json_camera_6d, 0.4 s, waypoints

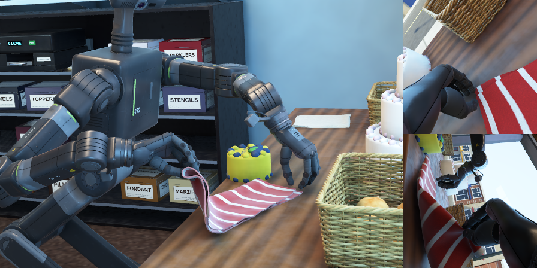R -20 86 1356, 81 55 -22, 58 -64 50, 0, tips 15 41 125, 22 52 126, 4 49 126, -13 47 122, -27 49 109. L 238 120 1553, 1 95 31, -83 -17 53, 14, tips 15 -32 124, 21 -61 125, 4 -61 125, -13 -62 122, -28 -63 110. Camera 1315, -6 -97 -23
{"right": {"position": [-0.020, 0.086, 1.356], "rotation": [-0.137, 0.533, 0.835, 0.577, -0.643, 0.505], "gripper": 0.000, "thumb": [0.015, 0.041, 0.125], "index": [0.022, 0.052, 0.126], "middle": [0.004, 0.049, 0.126], "ring": [-0.013, 0.047, 0.122], "little": [-0.027, 0.049, 0.109]}, "left": {"position": [0.238, 0.120, 1.553], "rotation": [-0.554, 0.259, -0.791, -0.832, -0.166, 0.529], "gripper": 0.014, "thumb": [0.015, -0.032, 0.124], "index": [0.021, -0.061, 0.125], "middle": [0.004, -0.061, 0.125], "ring": [-0.013, -0.062, 0.122], "little": [-0.028, -0.063, 0.110]}}

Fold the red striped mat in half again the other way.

{"right": {"position": [-0.020, 0.085, 1.356], "rotation": [-0.136, 0.533, 0.835, 0.576, -0.644, 0.504], "gripper": 0.000, "thumb": [0.022, 0.087, 0.096], "index": [0.017, 0.023, 0.111], "middle": [0.005, 0.035, 0.118], "ring": [-0.012, 0.047, 0.122], "little": [-0.027, 0.049, 0.109]}, "left": {"position": [0.238, 0.131, 1.552], "rotation": [-0.553, 0.260, -0.792, -0.832, -0.133, 0.538], "gripper": 0.014, "thumb": [0.015, -0.031, 0.124], "index": [0.021, -0.061, 0.125], "middle": [0.004, -0.061, 0.125], "ring": [-0.013, -0.062, 0.122], "little": [-0.028, -0.063, 0.110]}}
